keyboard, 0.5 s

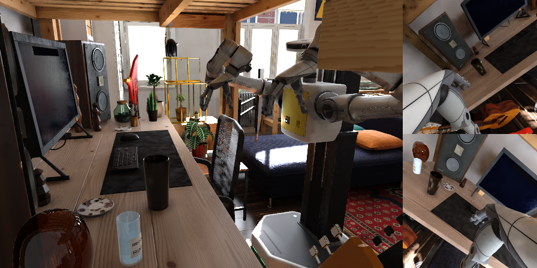R 70 197 1162, 0 100 0, -97 0 -24, 104, tips 9 -10 133, 25 112 135, 7 113 135, -11 113 131. L 248 146 806, 0 100 0, 97 0 24, 104, tips 9 10 133, 25 -112 135, 6 -113 135, -11 -113 131. Camera 456, 0 26 96, 100 0 0

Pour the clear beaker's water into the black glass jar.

R> f39 L> f39
